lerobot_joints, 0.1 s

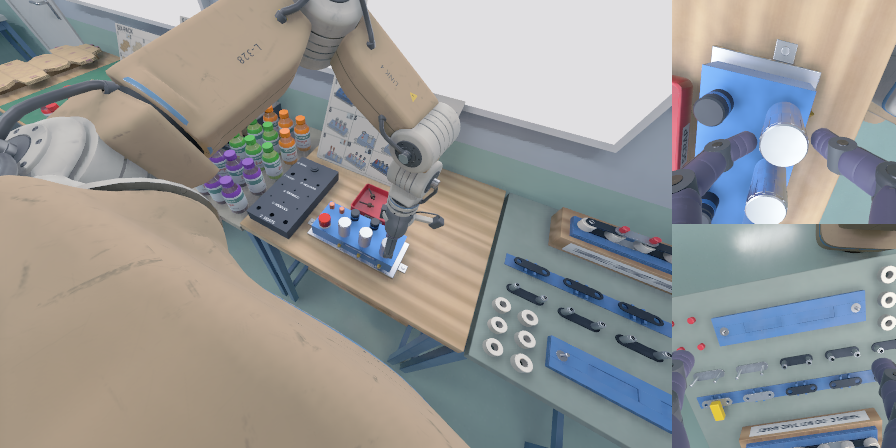R joints 132 3 136 76 52 51 102, 452 -433 275, 0 0 -100, 0 100 0, 126, tips 0 -74 146, 0 74 147. L joints 106 11 -131 102 -51 8 -153, 369 163 66, 0 0 -100, -88 -48 0, 39, tips 0 28 146, 0 -28 147. Torso joints 608. Base. Head 44 55. Camera 69 49 576, 41 40 -82, 70 -72 0
{"right_j1.pos": 132.1, "right_j2.pos": 2.6, "right_j3.pos": 136.4, "right_j4.pos": 75.8, "right_j5.pos": 52.4, "right_j6.pos": 51.5, "right_j7.pos": 101.7, "right_grip.pos": 100, "right_thumb_x.pos": 0.0, "right_thumb_y.pos": -74.4, "right_thumb_z.pos": 146.1, "right_index_x.pos": 0.0, "right_index_y.pos": 73.6, "right_index_z.pos": 146.7, "left_j1.pos": 106.2, "left_j2.pos": 10.9, "left_j3.pos": -130.5, "left_j4.pos": 102.1, "left_j5.pos": -50.8, "left_j6.pos": 8.0, "left_j7.pos": -152.9, "left_grip.pos": 31, "left_thumb_x.pos": 0.0, "left_thumb_y.pos": 28.0, "left_thumb_z.pos": 146.0, "left_index_x.pos": 0.0, "left_index_y.pos": -27.7, "left_index_z.pos": 146.8, "t1.pos": 607.5, "forward.pos": 0.0, "left.pos": 0.0, "turn_left.pos": 0.0, "pan.pos": 44.1, "tilt.pos": 55.1}

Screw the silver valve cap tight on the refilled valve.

{"right_j1.pos": 132.1, "right_j2.pos": 2.6, "right_j3.pos": 136.4, "right_j4.pos": 75.8, "right_j5.pos": 52.4, "right_j6.pos": 51.5, "right_j7.pos": 101.6, "right_grip.pos": 100, "right_thumb_x.pos": 0.0, "right_thumb_y.pos": -74.4, "right_thumb_z.pos": 146.1, "right_index_x.pos": 0.0, "right_index_y.pos": 73.6, "right_index_z.pos": 146.8, "left_j1.pos": 104.7, "left_j2.pos": 12.5, "left_j3.pos": -127.6, "left_j4.pos": 102.1, "left_j5.pos": -53.7, "left_j6.pos": 6.7, "left_j7.pos": -135.6, "left_grip.pos": 31, "left_thumb_x.pos": 0.0, "left_thumb_y.pos": 28.0, "left_thumb_z.pos": 146.1, "left_index_x.pos": 0.0, "left_index_y.pos": -27.5, "left_index_z.pos": 147.1, "t1.pos": 607.5, "forward.pos": 0.0, "left.pos": 0.0, "turn_left.pos": 0.0, "pan.pos": 44.0, "tilt.pos": 55.1}
